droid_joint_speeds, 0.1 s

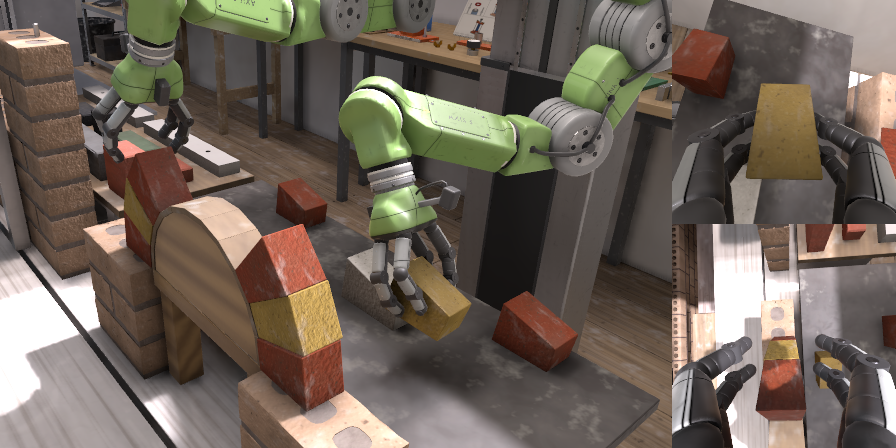R joints -6 14 64 29 107 134 -49, 601 -237 232, 3 -37 -93, -100 2 -3, 70, tips 18 -43 146, 18 43 146, -18 43 146, -18 -42 146. L joints -23 -14 31 89 33 -151 -94, 411 180 95, 3 48 -88, 98 16 12, 49, tips 18 33 146, 18 -32 146, -18 -32 146, -18 33 146. Torso joints 692. Base. Camera 958 645 550, -58 -69 -44, -77 64 3

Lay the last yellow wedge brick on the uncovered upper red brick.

[0.38, -0.91, 0.54, 0.61, 0.46, 0.24, -0.09, 0.44, 0.000, 0.000, 0.000, 0.000, 0.000, 0.000, 0.000, 0.000, 0.000, 0.000, 0.000, 0.000, -0.03, -0.07, 0.72, -0.39, 0.29, -0.12, 2.01, 0.73, 0.000, 0.000, 0.000, 0.000, 0.000, 0.000, 0.000, 0.000, 0.000, 0.000, 0.000, 0.000, 0.000, 0.000, 0.000, 0.00]
